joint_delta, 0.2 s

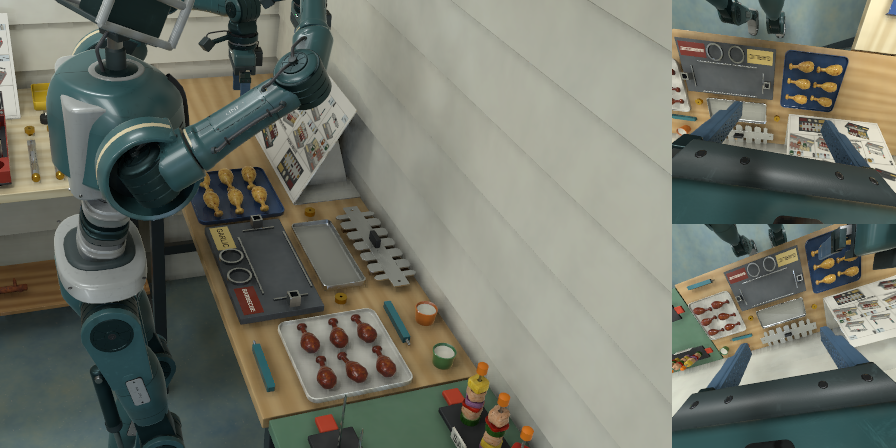R joints 119 2 -79 67 -66 109 -103, 417 49 494, 1 2 -100, 7 100 2, 97. L joints 111 61 -88 127 112 -99 61, 331 223 346, 0 -2 -100, 13 99 -2, 110. Torso joints 498. Base. Camera -150 -1492 1209, 33 76 -56, 93 -34 9

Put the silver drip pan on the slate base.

R475585450599513425571460 L416465471491412586348460 T502 B500500500
